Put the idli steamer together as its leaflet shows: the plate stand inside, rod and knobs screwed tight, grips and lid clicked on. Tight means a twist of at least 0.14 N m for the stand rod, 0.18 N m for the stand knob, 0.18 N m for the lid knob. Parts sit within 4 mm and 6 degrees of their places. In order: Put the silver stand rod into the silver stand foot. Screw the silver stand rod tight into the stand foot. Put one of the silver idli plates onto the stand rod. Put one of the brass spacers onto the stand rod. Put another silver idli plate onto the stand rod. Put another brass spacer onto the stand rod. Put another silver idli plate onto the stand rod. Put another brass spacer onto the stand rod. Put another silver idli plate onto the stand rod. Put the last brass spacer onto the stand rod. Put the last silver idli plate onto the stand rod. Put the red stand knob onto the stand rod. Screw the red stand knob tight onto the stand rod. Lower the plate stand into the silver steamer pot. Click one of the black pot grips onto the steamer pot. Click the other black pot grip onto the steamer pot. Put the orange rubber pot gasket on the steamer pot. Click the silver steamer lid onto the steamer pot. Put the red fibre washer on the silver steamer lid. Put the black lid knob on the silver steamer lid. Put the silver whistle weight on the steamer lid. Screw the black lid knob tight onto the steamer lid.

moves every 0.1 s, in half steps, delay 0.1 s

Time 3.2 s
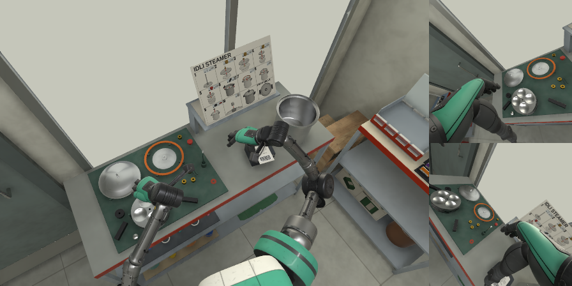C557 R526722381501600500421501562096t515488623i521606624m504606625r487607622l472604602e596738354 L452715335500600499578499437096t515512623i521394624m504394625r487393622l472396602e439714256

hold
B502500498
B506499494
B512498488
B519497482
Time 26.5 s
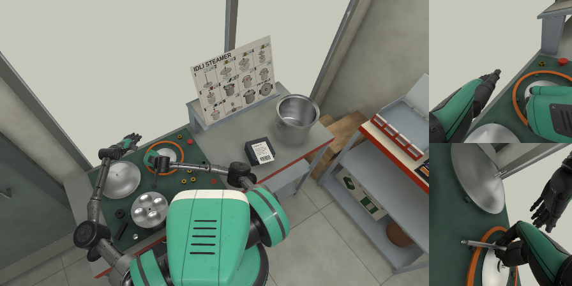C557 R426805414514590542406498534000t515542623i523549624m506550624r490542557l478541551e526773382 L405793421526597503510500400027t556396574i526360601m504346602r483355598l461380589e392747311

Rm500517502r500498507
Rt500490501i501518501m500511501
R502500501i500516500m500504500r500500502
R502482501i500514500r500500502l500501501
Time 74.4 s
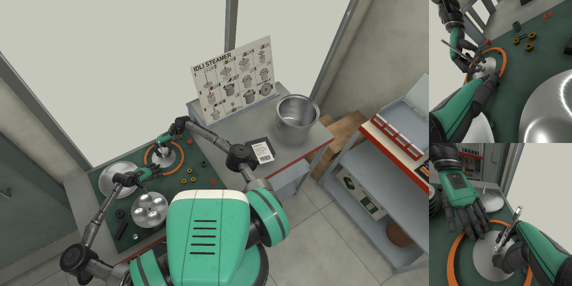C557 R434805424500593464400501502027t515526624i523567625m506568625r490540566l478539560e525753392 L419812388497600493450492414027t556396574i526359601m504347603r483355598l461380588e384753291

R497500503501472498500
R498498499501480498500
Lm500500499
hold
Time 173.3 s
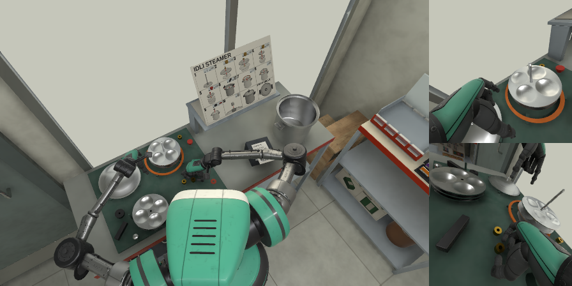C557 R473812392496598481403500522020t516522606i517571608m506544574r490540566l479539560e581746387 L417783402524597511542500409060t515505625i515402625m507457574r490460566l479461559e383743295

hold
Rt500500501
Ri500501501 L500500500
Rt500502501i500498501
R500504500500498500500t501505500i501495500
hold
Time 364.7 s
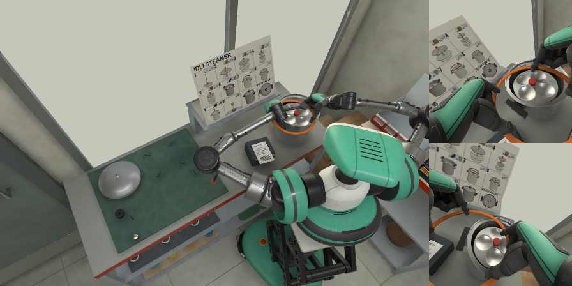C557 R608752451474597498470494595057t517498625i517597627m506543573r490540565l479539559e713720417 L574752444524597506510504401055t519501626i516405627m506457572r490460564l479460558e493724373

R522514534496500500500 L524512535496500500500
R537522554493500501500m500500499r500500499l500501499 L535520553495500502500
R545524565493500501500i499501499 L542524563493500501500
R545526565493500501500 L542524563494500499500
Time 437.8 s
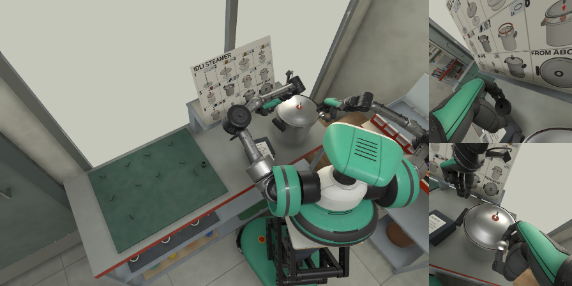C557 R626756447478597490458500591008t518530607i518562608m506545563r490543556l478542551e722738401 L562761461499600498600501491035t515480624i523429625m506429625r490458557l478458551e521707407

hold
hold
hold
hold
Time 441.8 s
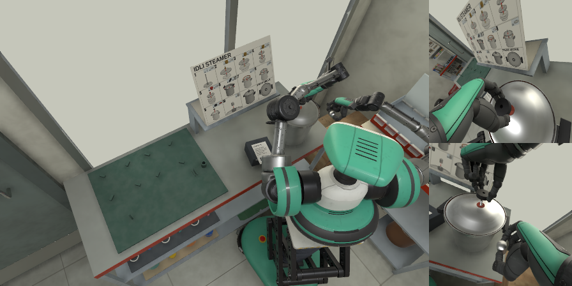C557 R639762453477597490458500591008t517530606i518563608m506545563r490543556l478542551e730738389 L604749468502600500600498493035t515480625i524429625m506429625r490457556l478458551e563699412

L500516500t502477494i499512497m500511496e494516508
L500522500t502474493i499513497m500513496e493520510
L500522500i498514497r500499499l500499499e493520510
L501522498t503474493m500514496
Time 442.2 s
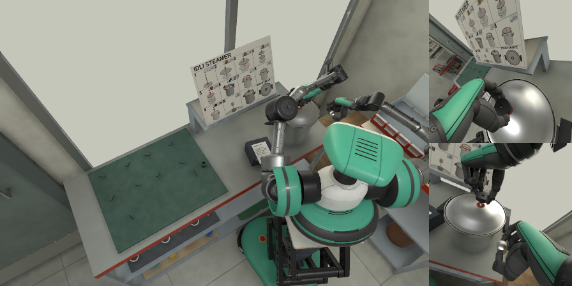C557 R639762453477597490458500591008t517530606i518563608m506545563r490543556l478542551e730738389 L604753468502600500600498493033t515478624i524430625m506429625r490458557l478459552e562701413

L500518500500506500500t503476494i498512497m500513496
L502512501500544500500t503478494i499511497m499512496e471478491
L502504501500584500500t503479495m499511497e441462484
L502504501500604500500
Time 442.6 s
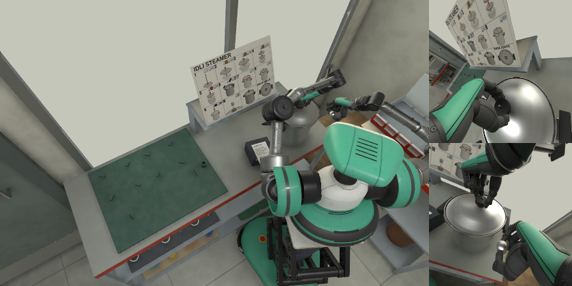C557 R639762453477597490458500591008t517530606i518563608m506545563r490543556l478542551e730738389 L604756467501600500593499463033t514479624i524431625m506429625r490457556l478458551e556699413

L502504501500608500500t503477494
L502504501501610498500
L502504501501610498500
L504504502500610500500t503478495e404520478
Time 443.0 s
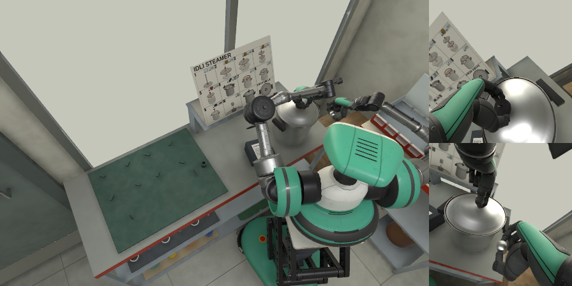C557 R639762453477597490458500591008t517530606i518563608m506545563r490543556l478542551e730738389 L604756467502600499539498408033t515479624i524431625m506430625r490457556l478458551e535698409

L504504500500610500500
L503502499500608500500
L503504499500608500500t503479495i499509498m500509497e435544483
L502504501501608498500
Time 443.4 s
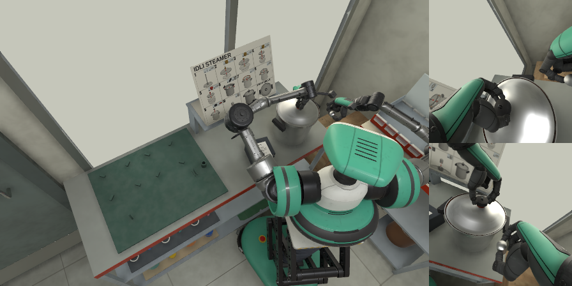C557 R639762453477597490458500591008t517530606i518563608m506545563r490543556l478542551e730738389 L605756467500600498471498404033t515479625i524431625m506430625r490457556l478458551e522704406

L502502501499606497500t503480495
L502504501498604499500t502479495
L501504503500602500500t502477494
L501504503499604497500
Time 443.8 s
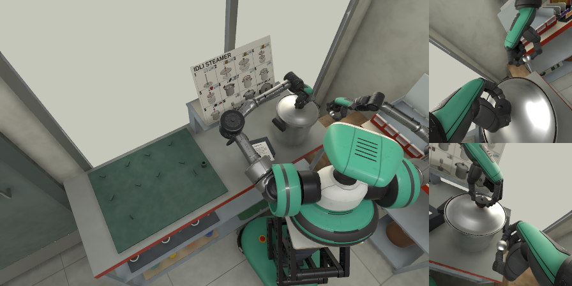C557 R639762453478597490458500591008t517530606i518563608m506545563r490543556l478542551e730738389 L605756467498600498409498459034t517480625i524431625m506431625r490457556l478458551e518717408

L501504503498608499500e560536538
L503504503498610499500t499476494i498510498m500509498
L503504503500610500500
L503504503500610500500t497477494e617494533
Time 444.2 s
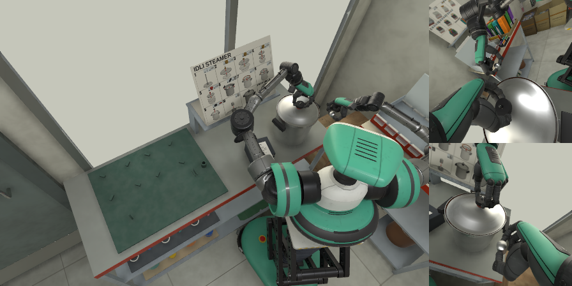C557 R639762453478597490458500591008t517530606i518563608m506545563r490543556l478542551e730738389 L605756467498600499407498536033t519480625i523431625m506431625r490457556l478458551e533723416

L503504503500608500500t497478494m500508497
L503502503500574500500t496479495
L503502503497532501500t496480495i499510497
Lt495480495
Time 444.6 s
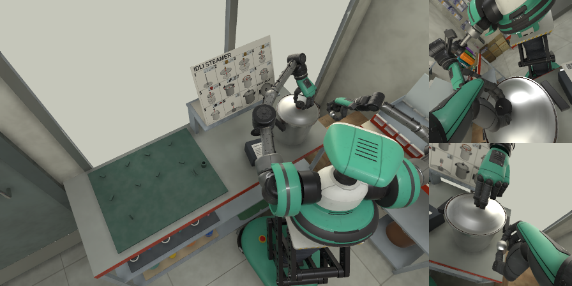C557 R639762453478597490458500591008t517530606i518563608m506545563r490543556l478542551e730738390 L605756467499600500437499578034t518479624i523430625m506430625r490457556l478458551e550722419

hold
Lt496477494i499512497m500510497
Lt498475493m500511497
Lt498475493i498512497
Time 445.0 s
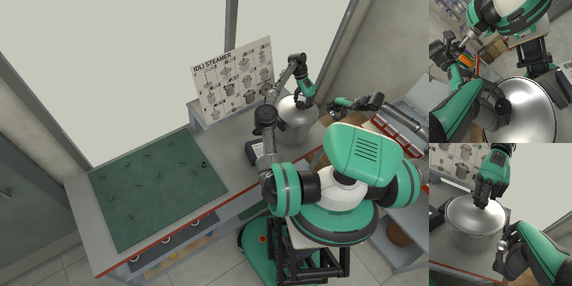C557 R639762453478597490458500591008t517530606i518563608m506545563r490543556l478542551e730738389 L604756467498600499438499578033t517479624i524430625m507430625r490457556l478458551e552721420

L504502502t498476493
hold
Lt498480495i498510498m499509497
L505502504501500498500t499492499i499504499m500504499
L504500506t500501500i501500500m501500500
L504500506499498497500t500501500i500499500m500499500
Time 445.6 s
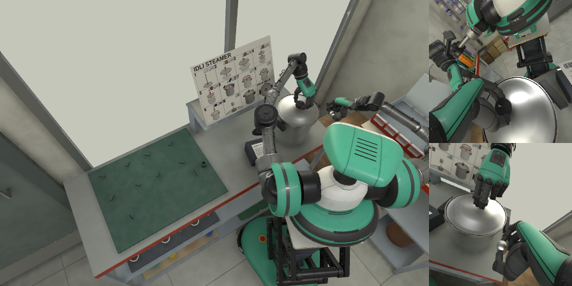C557 R639762453478597490458500591008t517530606i518563608m506545563r490543556l478542551e730738389 L604756467499600500438500578035t517479624i524430625m507429625r490457556l478458551e552721420

L503502503499494497500t499502500i500499500m500499500
L501502503501464498500t499502500i499499500m500498500
L497500501500422500500t499504500i500496500m500495500e395502485
L496498498500398500500t499509500i499489500m499490500r500500503l500500503
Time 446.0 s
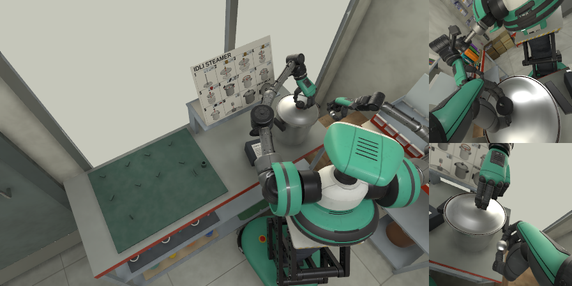C557 R640762453477597490458500591008t517530606i518563608m506545563r490543556l478542551e730738389 L605756468499600500419500558041t517483625i524426625m507426625r490457556l478458551e542722419

L495496496501390498500i499489500m499490500r500502506l501502505
L500498496501388498500t499505500r500504505l501502506e395480454
L502498496499388497500i500498500r500502505l500501503
L502498496500392496500r500501504l500500502
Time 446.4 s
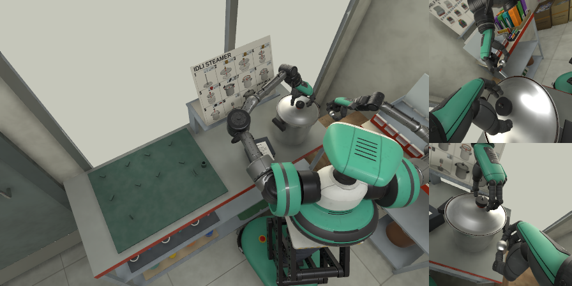C557 R639762453477597490458500591008t517530606i518563608m506545563r490543556l478542551e730738389 L605756468499600499400499492059t516490625i523416625m506416625r490460562l479460557e524720412

L499498497502398496500r500499503l500500502e462446463
L499498497501404498500r500500502
L502496496501404498500
L501500498500402500500l501501501e529442494
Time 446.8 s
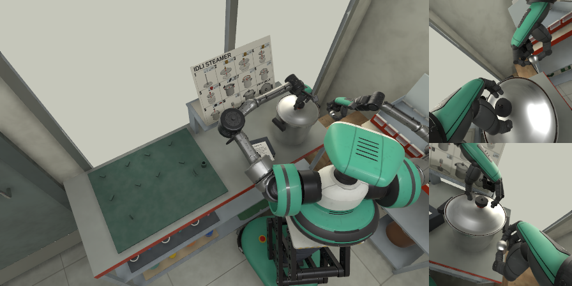C557 R639762453478597490458500591008t517530606i518563608m506545563r490543556l478542551e730737389 L604756467501600499432500427059t515491625i524416625m506416625r490460565l478460559e516710405

L500498500500396500500
L499500502499390502500e572444511
L499496502501388503500
L500498500501388503500e600464522
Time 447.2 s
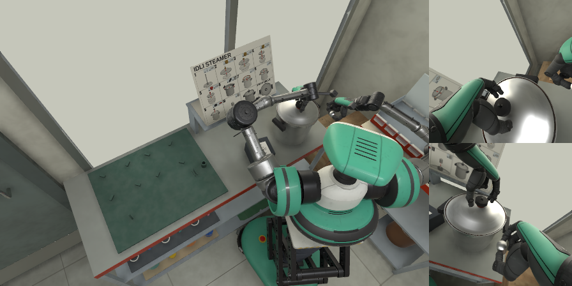C557 R639762453477597490458500591008t517530606i518563608m506545563r490543556l478542551e730738390 L604756467501600499513499401059t515491625i524416625m506416625r490460566l479461560e529696406

L501500498499388502500
L500498500499388502500e607492520
Rt501504499 L500500500498388504500
L502498501498388504500
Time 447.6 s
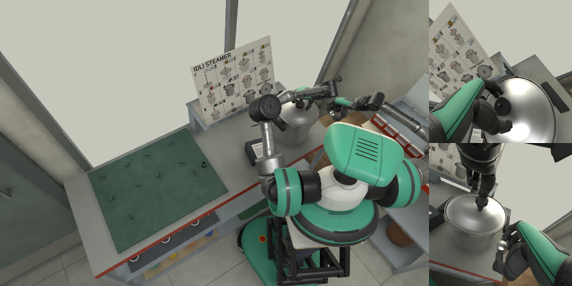C557 R640762453478597490458500591008t517530607i518563608m506545563r490543556l478542551e730738389 L604756467502600500575499433059t515491625i524416625m506416625r490460566l479461560e545694409

L503498499497388501500e587554526
L501498498497402501500e575544514
L499500497497444501500
L499498497500482500500
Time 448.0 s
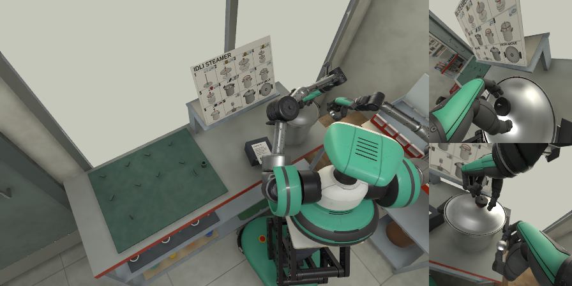C557 R640762453478597490458500591008t518530607i518562608m506545563r490543556l478542551e730738389 L605756468500600500600500501059t515491625i524416625m506416625r490460566l479461560e564702414

L499500497500498500500
hold
hold
Lt500499500i500501500m500501500
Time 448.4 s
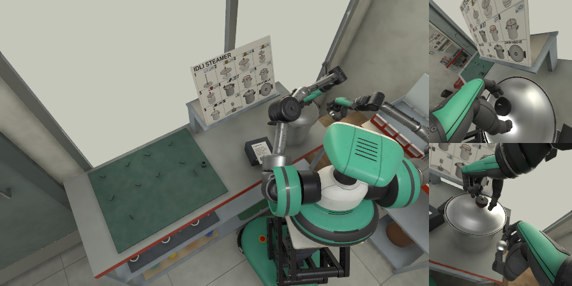C557 R639762453477597490458500591008t518530607i518562608m506545563r490543556l478542551e730738389 L604756467500600500600500504059t515491625i524416625m506416625r490460566l479461560e566702414

L499498497500502500500t500494500i500507500m500507500
Lt500489500i500512500m500512500
L498500499500502500500t500489500i500512500m500512500
L500502500500508500500t500490500i500505500m500505500
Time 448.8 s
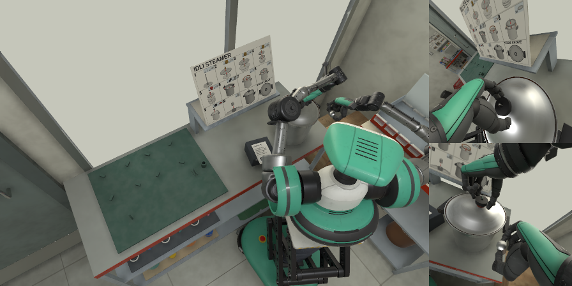C557 R640762453477597490458500591008t518530607i518562608m506545563r490543556l478542551e730738389 L604756467500600500600500503043t515483625i524425625m506425626r490460566l479461560e565702414

L500502500500520500500t500497500m500504500e480504504
L500500500500554500500t500494498i499505499m500505498e457486498
L498502499500588500500t501477493i498515496m499514495r500499498l500500498e434462485
L498502499500604500500t504462486i498522494m499520492r500500497
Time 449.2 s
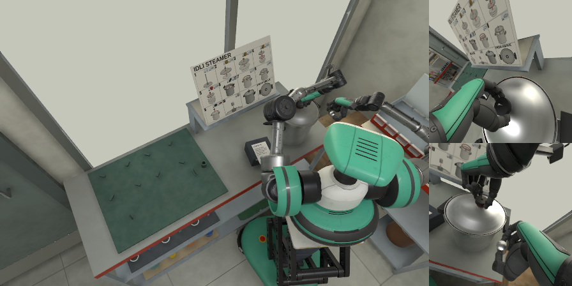C557 R640762453477597490458500591008t518530607i518562608m506545563r490543556l478542551e730738389 L604756467500600500597500475035t515479624i523428625m506428625r490460566l479461559e561701414

L498500499500608500500t504459483i498522493m499520492r500500497l501500497
L500500500500610500500t504459483i498522493m500520492r500500497
L500500500500608500500t503462485i497521494m500519493r500500497l501499498
L500500500501608498500t502466488i497518495m501517494r500500497l500500498e401516477
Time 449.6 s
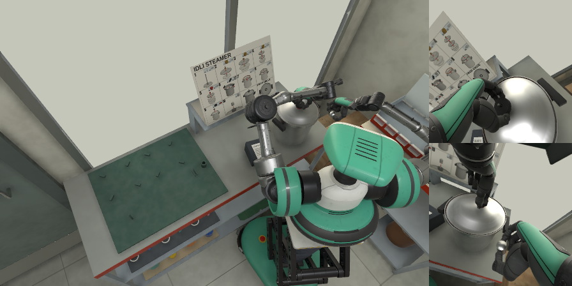C557 R640762453477597490458500591008t518530607i518562608m506545563r490543556l478542551e730738389 L604757467500600499549499413032t516477624i525430625m505430625r490460562l479461556e542696410

L500500500501608498500t501473491i497515496m500514495r500500497l500500498
L501500498500608500500t501480495i498512498m501510497l500500498
L501500498500608500500t500486497i499509498m500508498r500499497l500499498e431548484
L500500500501604498500t500489498i499508499m501506499l500499498
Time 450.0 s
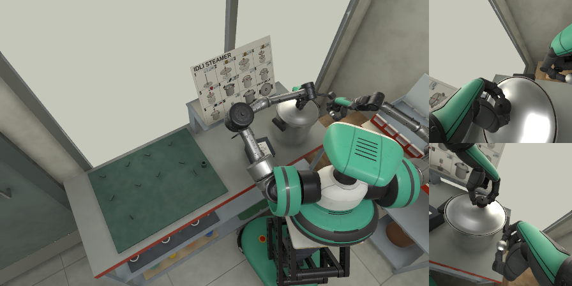C557 R639762453477597490458500591008t518530607i518562608m506545563r490543556l478542551e730738389 L604757467499600499463499407034t515478624i524429626m506430625r490460558l479460553e519704405

L500500500501600498500t500492499i499506499m501505499l500499498
L500500500498598499500t500490498i499507499m501506498r500499499e489550510
L499502502498596499500t501485497i499509498m500508498l500499499
L501502503498598499500t501482496i498510498m500509497r499498499
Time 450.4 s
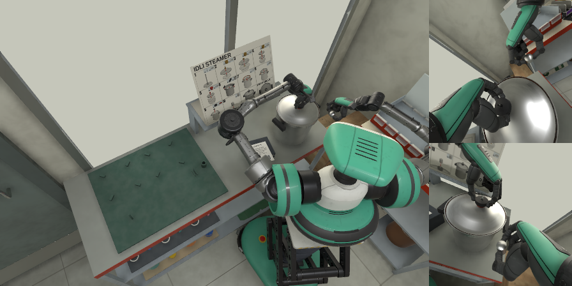C557 R640762453477597490458500591008t518530607i518562608m506545563r490543556l478542551e730738389 L604756467500600500415499448035t515479624i524429626m506430625r490459557l478459551e515712405

L501502503500604500500t501480495i498510497m500509497e551542538
L501502503500608500500
L501500503499610502500
L501500503499610502500t500477494i499512497m499510496e618506541
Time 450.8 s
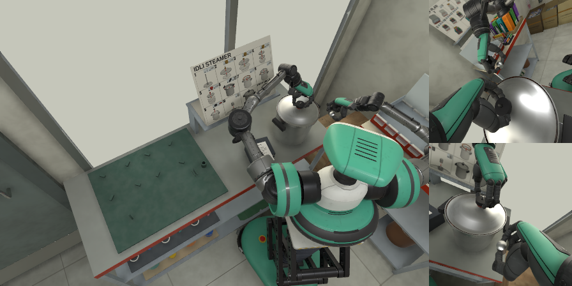C557 R639762453478597490458500591008t518530607i518562608m506545563r490543556l478542551e730738389 L605756467500600500405500531034t517479624i524429625m507430625r490457556l478458551e531722415

L501500503499610502500t499475493i498514497m499512496
L502500501499586502500t499474493i498515497
L502500501499542502500i498516496
L500500500499512502500t498476493i498515496
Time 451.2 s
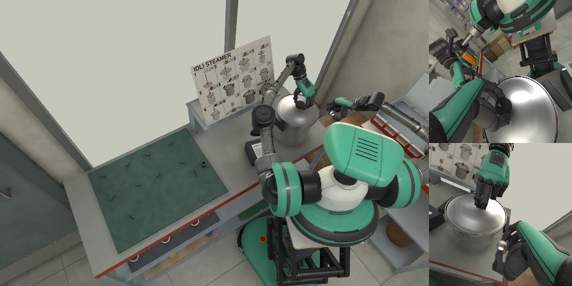C557 R640762453478597490458500591008t518530607i518562608m506545563r490543556l478542551e730738389 L605756467501600500437501577033t517478624i524429626m506431625r490457556l478458551e549722419

Lt498478494i498513497m500510497
Lt498480495i498512497m500509497
Lt498482495i498511497
Lt498483496m501508497
hold
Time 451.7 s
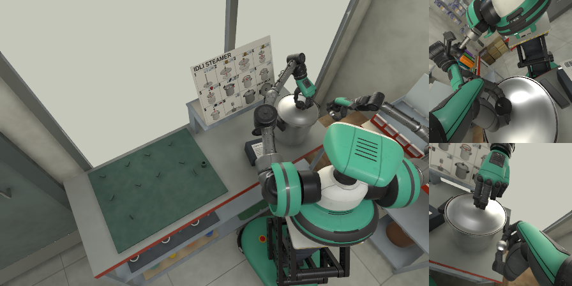C557 R639762453477597490458500591008t518530607i518562608m506545563r490543556l478542551e730738389 L605756467501600499438501579033t516478624i524429625m506430625r490457556l478458551e552722420

Lt498480495i498512497m500509497
L501498503t499490498i499506499m500505499
Lt501500500i500500501m499500500
L501498503501498503500t500501500i500499500m500499500
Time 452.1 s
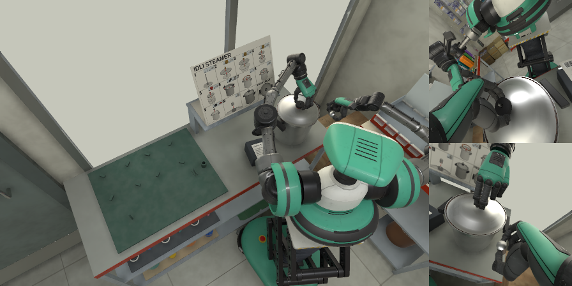C557 R639762453477597490458500591008t518530607i518562608m506545563r490543556l478542551e730738389 L605756467501600499438501579034t516479624i524429625m507430625r490457556l478458551e552722420

L502498501501496503500t500502500i500499500m500499500
L500498500499474502500t499502500i500499499m500498500
L497500501500434500500t500503500i500498500m500497500e412502491
L496500498500402500500t499507500i500492500m500491500r500500503l500501503
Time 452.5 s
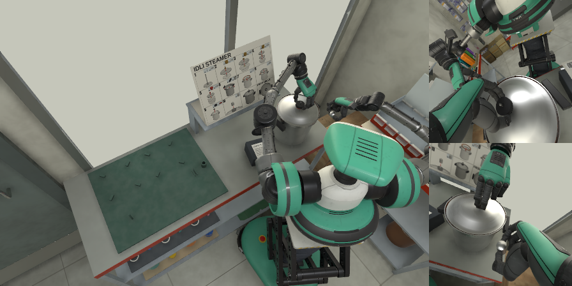C557 R640762453477597490458500591008t518530607i518562608m506545563r490543556l478542551e730738389 L605756468500600500433500574039t516481624i524427626m506428626r490457556l478458551e549722419

Rt500505497 L495498496500390500500t499509500i500490500m500489500r500501504e374494462
L497498497499388497500r500502507l501502506
L500498496501388498500l501501503e410470452
L502498496501392498500r500499503l500500503
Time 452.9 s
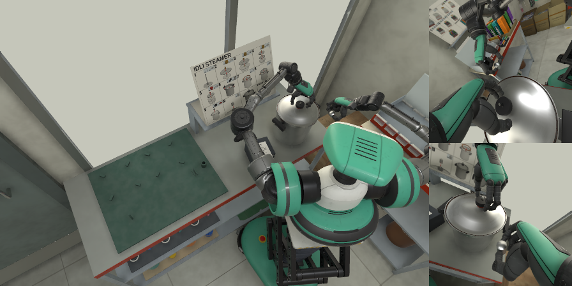C557 R639762453477597490458500591008t518530607i518562608m506545563r490543556l478542551e730738389 L604757468499600499400499497058t515490624i524417625m506417626r490459562l478460556e521719411

L502498496502398496500r500500502l500500502e457446460
L501498498502402496500r500500502
L499498497501404498500
L499500497500402500500r500501501l501500501e523438488
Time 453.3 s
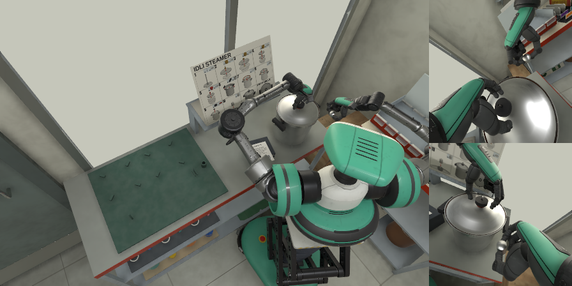C557 R639762453477597490458500591008t518530607i518562608m506545563r490543556l478542551e730738389 L604756467501600499428500430059t515491624i524416625m506416626r490459565l478460558e516707404

L501500498500398500500r500501501
L502500501499392502500e568442509
L500498500499390502500
L500498500501388503500e599458519
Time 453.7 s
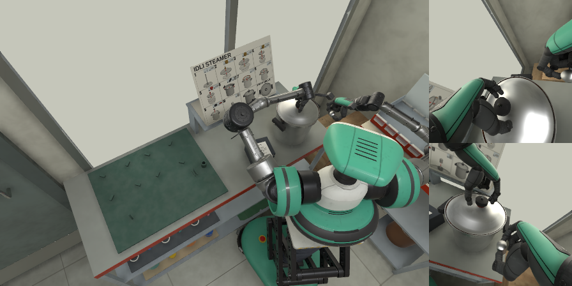C557 R639762453477597490458500591008t518530607i518562608m506545563r490543556l478542551e730738389 L604757467501600499496499400060t515491624i524416625m506416626r490460566l479460559e528696405

L500500500501388503500
L500498500498388504500
L500500500497388503500e608508523
L500500500499388502500
